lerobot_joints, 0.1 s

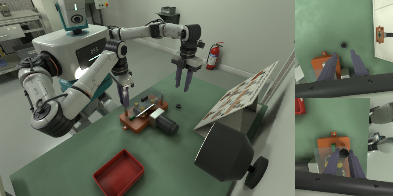R joints 85 29 -67 117 -84 110 -153, 359 -90 116, 0 1 -100, -88 48 1, 26. L joints 101 16 -86 60 -84 101 116, 570 114 142, 0 0 -100, 95 -32 0, 40. Torso joints 239. Base. Camera 692 -508 575, -35 69 -64, 89 45 -1
{"right_j1.pos": 85.4, "right_j2.pos": 28.6, "right_j3.pos": -67.0, "right_j4.pos": 116.8, "right_j5.pos": -84.1, "right_j6.pos": 109.7, "right_j7.pos": -153.0, "right_grip.pos": 21, "left_j1.pos": 100.7, "left_j2.pos": 15.8, "left_j3.pos": -86.2, "left_j4.pos": 59.8, "left_j5.pos": -84.4, "left_j6.pos": 101.1, "left_j7.pos": 116.2, "left_grip.pos": 31, "t1.pos": 239.3, "forward.pos": 0.0, "left.pos": 0.0, "turn_left.pos": 0.0}

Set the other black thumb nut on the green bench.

{"right_j1.pos": 86.3, "right_j2.pos": 28.7, "right_j3.pos": -67.3, "right_j4.pos": 116.6, "right_j5.pos": -83.4, "right_j6.pos": 109.4, "right_j7.pos": -152.8, "right_grip.pos": 17, "left_j1.pos": 101.0, "left_j2.pos": 15.7, "left_j3.pos": -86.1, "left_j4.pos": 59.5, "left_j5.pos": -84.3, "left_j6.pos": 101.4, "left_j7.pos": 116.1, "left_grip.pos": 31, "t1.pos": 236.5, "forward.pos": 0.0, "left.pos": 0.0, "turn_left.pos": 0.0}
